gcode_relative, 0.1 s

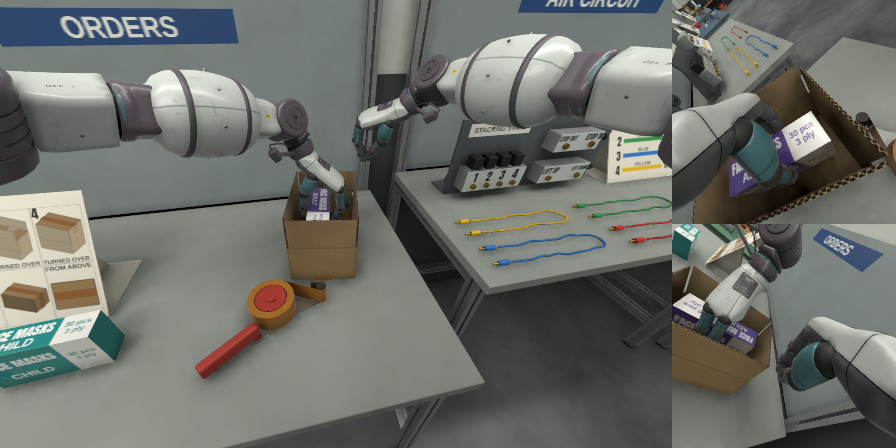R 959 -90 256, 21 13 -97, 22 96 17, 0, tips 21 55 152, 30 66 154, 6 61 153. L 818 41 147, 0 18 -98, 2 98 18, 53, tips 21 -18 153, 29 -91 155, 5 -91 155. Base. Head 0 38. Camera 239 0 565, 79 0 -62, 0 -100 0

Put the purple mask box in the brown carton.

T2 G91 G1 X0.3 Y0.0 Z-9.7 A0.0 B0.0 C0.0 S38.8
